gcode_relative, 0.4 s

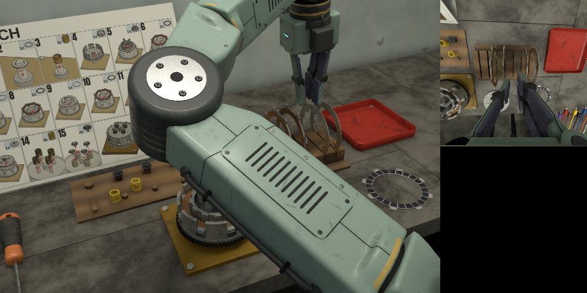R 702 -204 158, 0 -7 -100, -14 -99 7, 14. Base. Camera 167 286 538, 71 -41 -57, -51 -86 -3

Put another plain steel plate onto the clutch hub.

G91 G1 X8.2 Y-29.3 Z-9.5 A3.5 B0.1 C-1.0 S13.8
